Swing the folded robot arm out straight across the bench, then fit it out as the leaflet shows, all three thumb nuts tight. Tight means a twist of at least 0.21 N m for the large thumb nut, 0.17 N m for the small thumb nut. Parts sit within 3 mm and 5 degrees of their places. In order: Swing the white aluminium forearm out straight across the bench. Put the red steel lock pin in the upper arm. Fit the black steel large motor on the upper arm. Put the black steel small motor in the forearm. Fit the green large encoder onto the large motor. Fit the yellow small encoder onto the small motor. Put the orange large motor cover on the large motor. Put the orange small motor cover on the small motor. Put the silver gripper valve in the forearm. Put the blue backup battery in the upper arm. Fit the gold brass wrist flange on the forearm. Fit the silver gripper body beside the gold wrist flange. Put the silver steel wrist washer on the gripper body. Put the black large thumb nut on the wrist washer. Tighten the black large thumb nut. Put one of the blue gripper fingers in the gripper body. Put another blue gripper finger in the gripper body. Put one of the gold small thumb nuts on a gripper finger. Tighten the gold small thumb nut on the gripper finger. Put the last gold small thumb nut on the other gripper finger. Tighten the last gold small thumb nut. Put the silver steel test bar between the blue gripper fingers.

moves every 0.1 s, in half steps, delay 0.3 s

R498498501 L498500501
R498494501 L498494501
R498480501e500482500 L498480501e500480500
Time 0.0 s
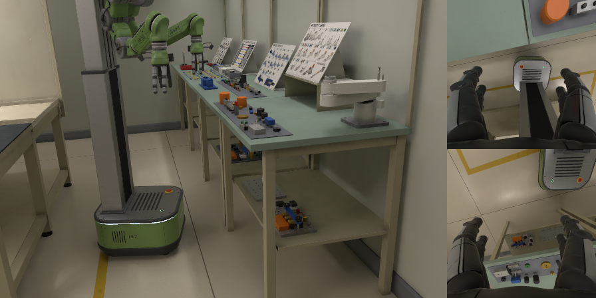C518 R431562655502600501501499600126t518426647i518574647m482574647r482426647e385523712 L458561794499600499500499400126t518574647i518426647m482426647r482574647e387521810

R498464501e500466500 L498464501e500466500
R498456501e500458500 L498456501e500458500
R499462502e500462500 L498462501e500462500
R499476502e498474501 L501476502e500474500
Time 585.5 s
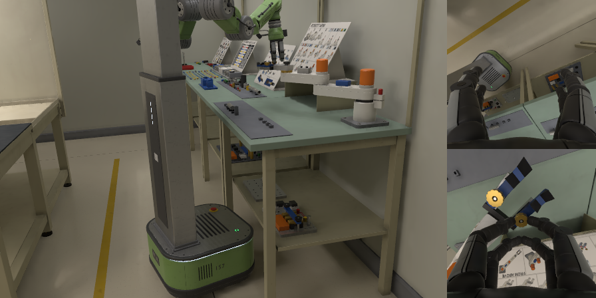C518 R559546729511599501501499600017t518484645i518517646m482505642r482495642e510507668 L397552801502600500526499597126t518574647i518426647m482426647r482574647e440517745

R500500492500520500500
R499500490500538500500
R499500488500558500500
R498500486500566500500
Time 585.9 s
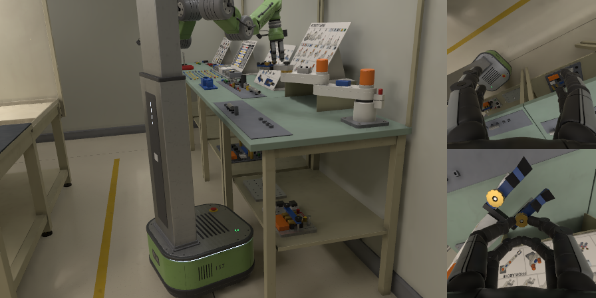C518 R559546729511599500506499600016t518485645i518517646m482505642r482495642e510508668 L396552801502600500526499597126t518574647i518426647m482426647r482574647e440517745

R499500490500544500500
hold
R501498496500504500500
hold
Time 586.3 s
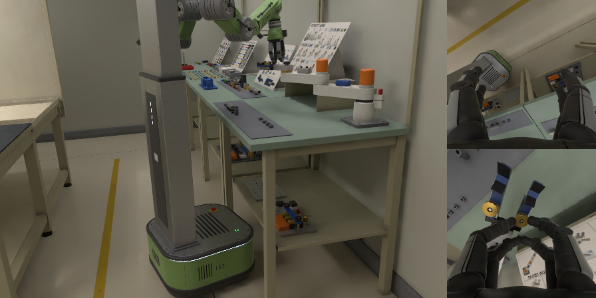C518 R559546726510599496543499590016t518485645i518517646m482505642r482495642e510509668 L397552801502600500526499597126t518574647i518426647m482426647r482574647e440517745

R501500496498506501500
R498500492498528501500
R497500488500548500500
R497500490500536500500
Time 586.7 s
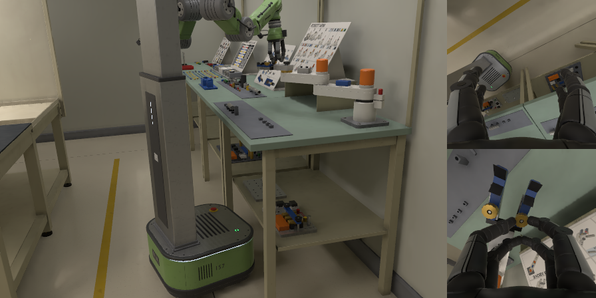C518 R559546726510599496545499589016t518485645i518517646m482505642r482495642e510508669 L397552801502600500526499597126t518574647i518426647m482426647r482574647e440517745

R500500494500516500500
hold
hold
R500500494500520500500
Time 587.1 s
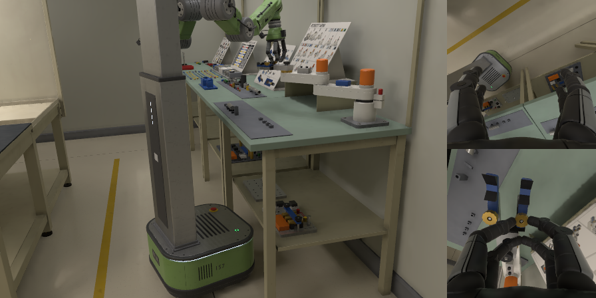C518 R558546725509599494564499577016t517484645i518517646m482505642r482495642e511509669 L397552801502600500526499597126t518574647i518426647m482426647r482574647e440517745

R498498492500536500500
R498498492500528500500
hold
R501500496500504500500
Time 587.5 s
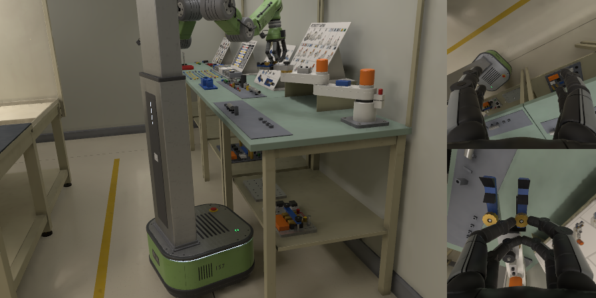C518 R558546724508599493573499568016t517484645i518517646m482505642r482495642e511509669 L397552801502600500526499597126t518574647i518426647m482426647r482574647e440517745

hold
R498498499500502500500
Rt501525487i499462478m500476485r500524485
Rt500521491i499468484m500481490r500518490
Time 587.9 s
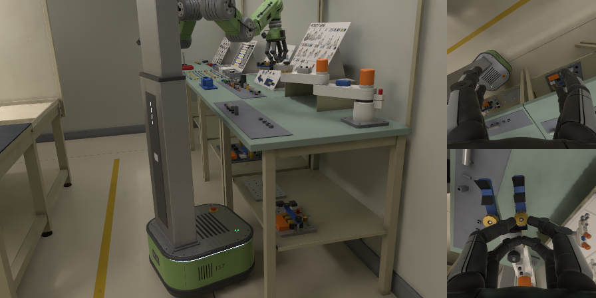C518 R558546724507599492577499564015t518485645i518516646m482505642r482495642e511509669 L397552801501600500526499597126t518574647i518426647m482426647r482574647e440517745

Rt500517493i499474488m500484492r500515492
Rt500506498i500490497m500494498r500506498
Rt500500499i500501500m500500499r500500499
Rt500499500m500501500r500499500
Rt500499499i500501499m500501499r500499499
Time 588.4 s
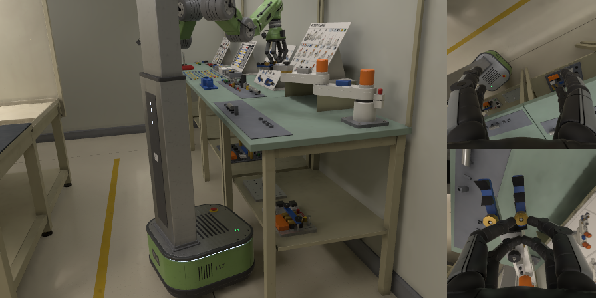C518 R558546724508599492577499564017t518484646i518517646m482506642r482495642e511509669 L397552801501600500526499597126t518574647i518426647m482426647r482574647e440517745

Rt500498500i500501500m500501500r500498500
Rt500495500i500504500m500507501r500493501
Rt501494501i500505500m500511503r500488503
Rm500513503r500488503
Rt500499501i500502500m500510503r500490503
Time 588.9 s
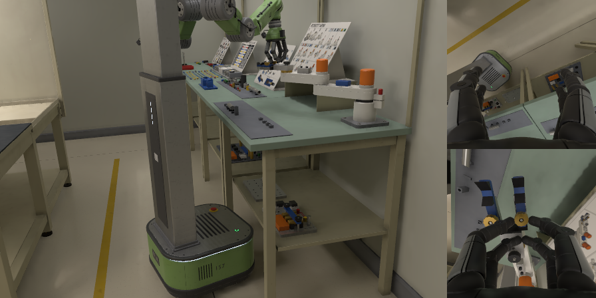C518 R558546724507599492577499564023t518481646i518520646m482508642r482492642e511509669 L397552801502600500526499597126t518574647i518426647m482426647r482574647e440517745

Rr500494502
Rt500501500m500504501
Rr500498501
R501488498503500503500
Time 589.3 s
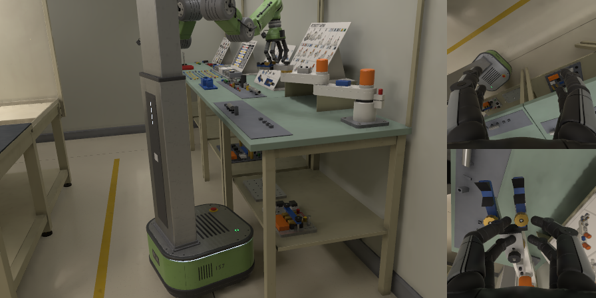C518 R558546724507599492577499564032t518476647i518524646m482521646r482480646e511509669 L397552801502600500526499597126t518574647i518426647m482426647r482574647e440517745

R501478498508500506500
R501474496510500507500
R499478496509500508500
R499486496505500505500
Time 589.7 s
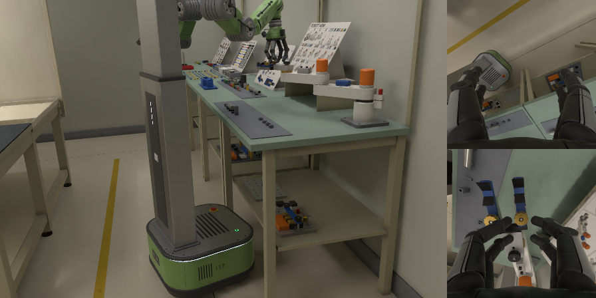C518 R558544724505600495577499564031t519477647i518524646m482523646r482477647e511508669 L397552801502600500526499597126t518574647i518426647m482426647r482574647e440517745

hold
hold
hold
R501498496500486500500t500494500i500505500m500506500r500494500
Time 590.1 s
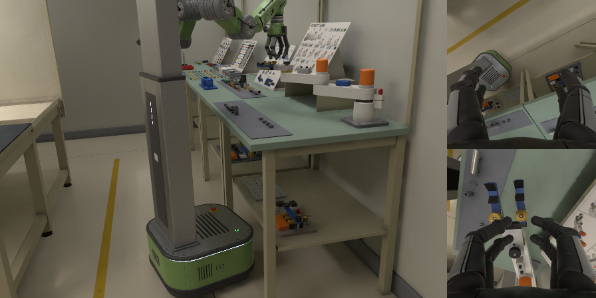C518 R558541724502600499577499564031t519477647i518524646m482523646r482477647e512506668 L397552801502600500526499597126t518574647i518426647m482426647r482574647e440517745

R500498492500470500500t500488500i500511500m500511500r500488500
R501496489500450500500t500486500i500514500m500514500r500486500
R501496487500434500500
R503494489500422500500
R503494489500418500500
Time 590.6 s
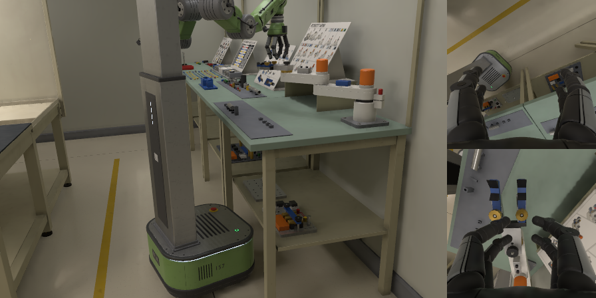C518 R558541724502600499567499574045t519469647i518530646m482530647r482470647e511505667 L397552801502600500526499597126t518574647i518426647m482426647r482574647e440517745

R504492491500416500500
R501494489500416500500
R501494489500414500500
R501496489500414500500
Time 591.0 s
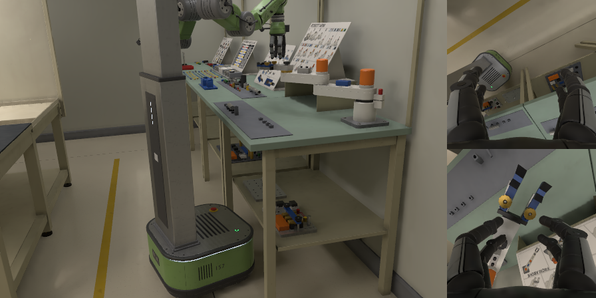C518 R559540723502600501516499599060t519462647i518538646m482538646r482463647e511502666 L397552801502600500526499597126t518574647i518426647m482426647r482574647e440517745

R502496491500414500500
R504496491500416500500
R503496489500416500500
R501496489500416500500
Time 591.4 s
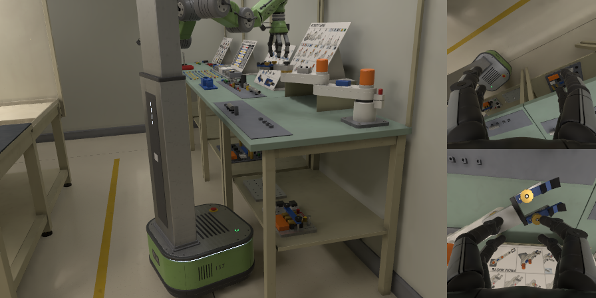C518 R558539722501600502454499589060t519462647i518538646m482538646r482463647e510498664 L397552801502600500526499597126t518574647i518426647m482426647r482574647e440517745

R501498489500416500500
R501498489500416500500e496496495
R501500489500416500500e498504494
R501502489500414500500e496506495
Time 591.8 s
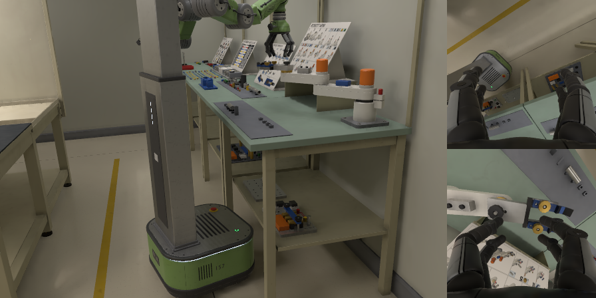C518 R558538721500600502411499545060t519462647i518538646m482538646r482463647e509495662 L397552801502600500526499597126t518574647i518426647m482426647r482574647e440517745

R501504487500416500500e496506493
R501506487500418500500e495504491
R500508485500428500500e495506491
R498510486500438500500e493508491
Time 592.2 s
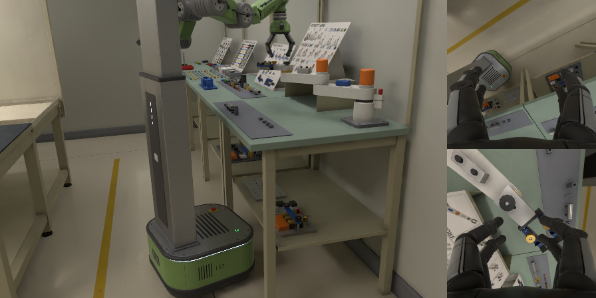C518 R557539718499600502401499484060t519462647i518538646m482538646r482463647e509496661 L397552801502600500526499597126t518574647i518426647m482426647r482574647e440517745

R498510486500456500500
R499510488502470499500
R499506490502486499500
R498502494500496500500
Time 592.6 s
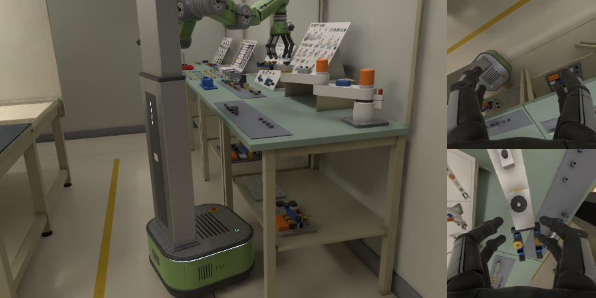C518 R556541715498600501421499438060t519462647i518538646m482538646r482463647e507497660 L397552801502600500526499597126t518574647i518426647m482426647r482574647e440517745

R499500498
hold
R499502498
R499514498
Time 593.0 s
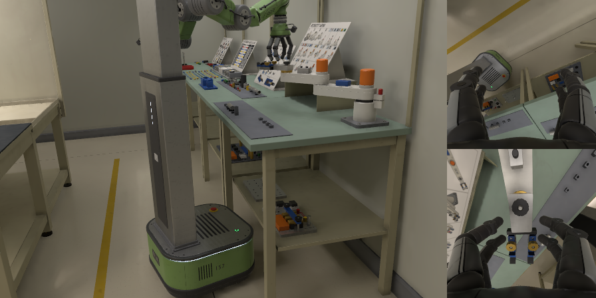C518 R556542714498600501428499431060t519462647i518538646m482538646r482463647e507497659 L397552801502600500526499597126t518574647i518426647m482426647r482574647e440517745

R500528500
R498532501
R500530500
R499528498
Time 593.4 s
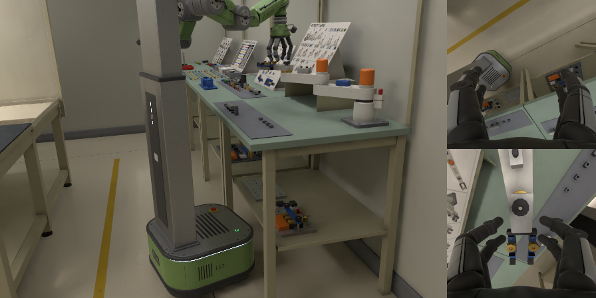C518 R556544714498600501428499431060t519462647i518538646m482538646r482463647e507499659 L397552801502600500526499597126t518574647i518426647m482426647r482574647e440517745

R499524496
R497518497500498500500
hold
Rm500500502
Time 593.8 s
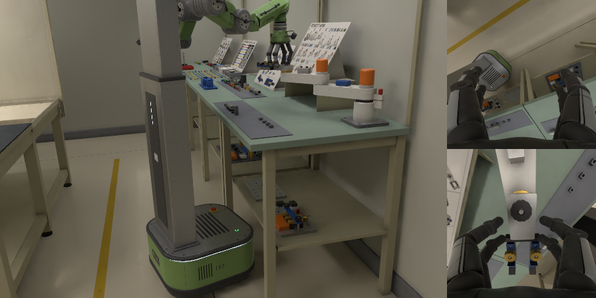C518 R556549715498600501427499431060t519462647i518538646m482539645r482462647e507501659 L397552801502600500526499597126t518574647i518426647m482426647r482574647e440517745

Rm500500503
Rt500503500i500497500m500497502
Rt500508500i500492500m500491502
Rt500512500i500488500m500488501
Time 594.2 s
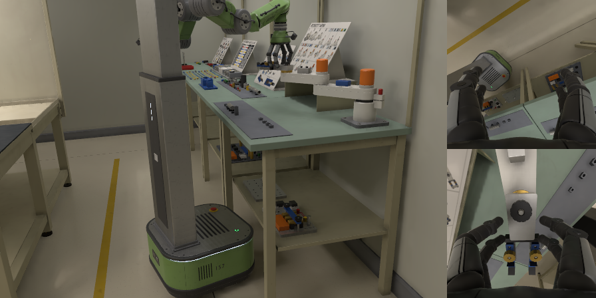C518 R556550714497600501428499431060t519462647i518538646m482538645r482462647e507501659 L396552801502600500526499597126t518574647i518426647m482426647r482574647e440517745

Rt500512500i500488500
R499516498t500505500i500495500r500501500
Rt500499500i500501500m500488501r500501500
Rt500507498i500492498m500493500r500508499
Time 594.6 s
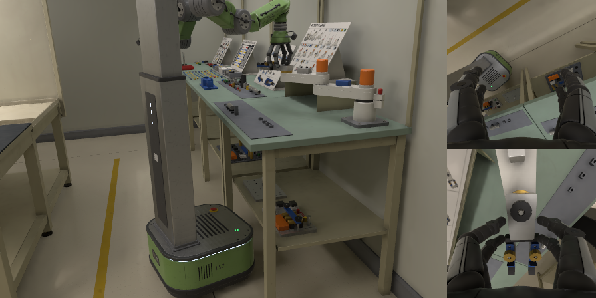C518 R556549714497600501428498430044t519471647i518530646m482537645r482461647e507501659 L396552801502600500526499597126t518574647i518426647m482426647r482574647e440517745

Rt500519494i500475492m500476495r500526495
Rt500530488i500460483m500461487r500541487
Rt500533486i500456479m500455483r500544484
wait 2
R498516499499498496500
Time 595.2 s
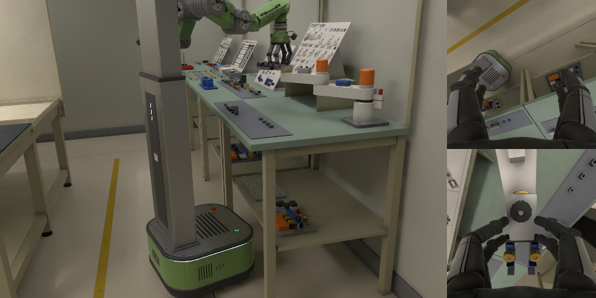C518 R556549714497600502428499430039t518473646i518528646m482536645r482464646e507501659 L396552801502600500526499597126t518574647i518426647m482426647r482574647e440517745

R498516499499494496500
R498516499498490499500
R498516499498488499500
R496516499499486496500
R496514499498486499500m500463485
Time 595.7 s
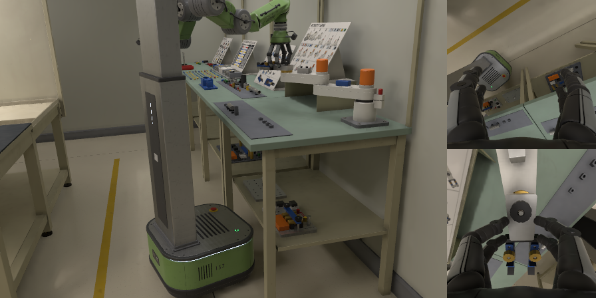C518 R556549714497600502430499429039t518473646i518528646m482536645r482464646e507501659 L396552801502600500526499597126t518574647i518426647m482426647r482574647e440517745

R496514499496488501500
hold
hold
R498514499496486501500
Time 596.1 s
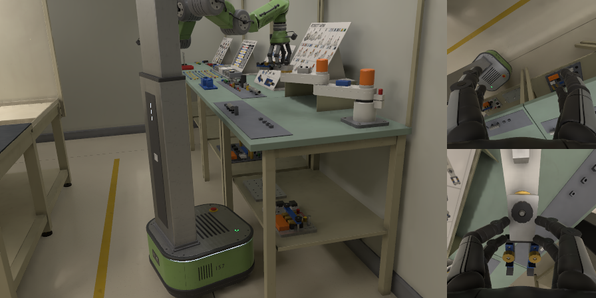C518 R556550714498600502433501426039t518474646i518529646m482528644r482465646e506501658 L396552801502600500526499597126t518574647i518426647m482426647r482574647e440517745

R496514499496480501500
R495514497496478501500
R495514497497478503500
hold
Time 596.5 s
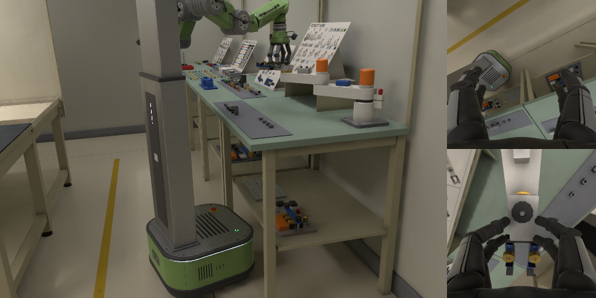C518 R556550713499600502435501424039t518475646i518530646m482528644r482464646e506501657 L396552801502600500526499597126t518574647i518426647m482426647r482574647e440517745

R499514502496484501500
R499514502
hold
hold
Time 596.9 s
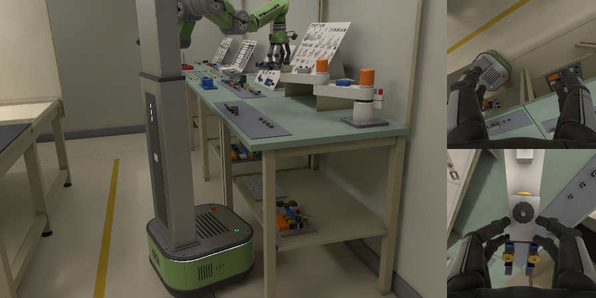C518 R556550713499600502437501422039t519475646i518531646m482528644r482464646e505501657 L396552801502600501526499597126t518574647i518426647m482426647r482574647e440517745

R498514501496484501500
R498514501496480501500
R498514501496478501500
R498514501494478502500
hold
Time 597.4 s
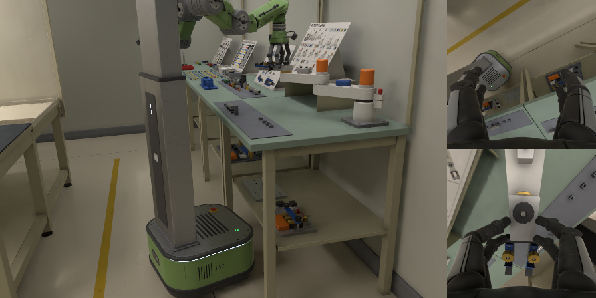C518 R555550713499600503439501421039t519475646i518531646m482528644r482464646e505501657 L396552801502600500526499597126t518574647i518426647m482426647r482574647e440517745

hold
R498516501496480501500
R498516501496476501500
R498516501494478502500
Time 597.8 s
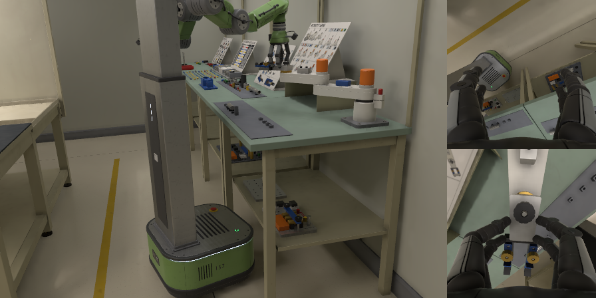C518 R555550712499600503441501419039t519476646i518531647m482528644r482464646e505501657 L396552801502600501526499597126t518574647i518426647m482426647r482574647e440517745

Rt499528487i500453478m500465486r500544484
hold
hold
R500516500494482502500
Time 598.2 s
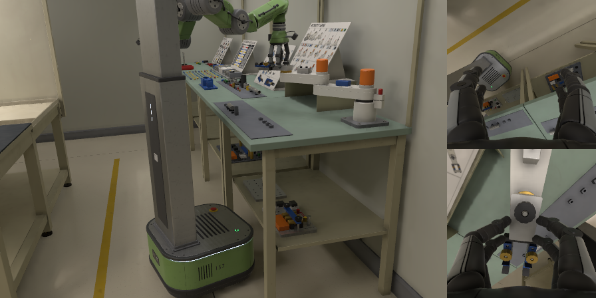C518 R555550712499600503445502417039t519476646i518532647m482527644r482463646e505501656 L396552801502600501526499597126t518574647i518426647m482426647r482574647e440517745

R500516500494480502500
R500516500494480502500
hold
hold
R501516502494486500500
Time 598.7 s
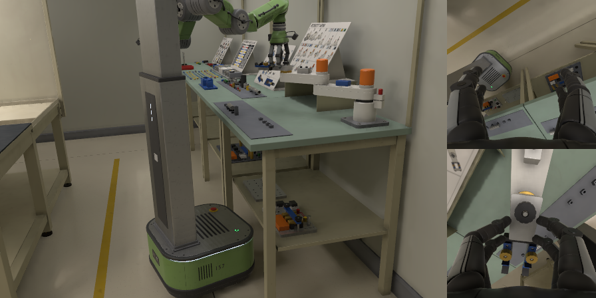C518 R555550712498600503447502416039t519476646i518532647m482527644r482462646e505501656 L396552801502600500526499597126t518574647i518426647m482426647r482574647e440517745

R503516503494490500500
hold
R503516503494488502500
hold
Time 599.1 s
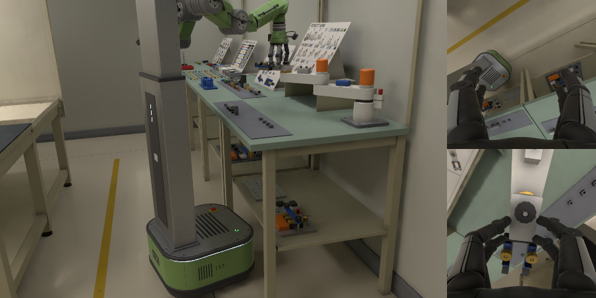C518 R555550712499600503446502416039t519477646i518532647m482527644r482463645e505501656 L396552801502600501526499597126t518574647i518426647m482426647r482574647e440517745

hold
R505514505
R506514507
hold
hold
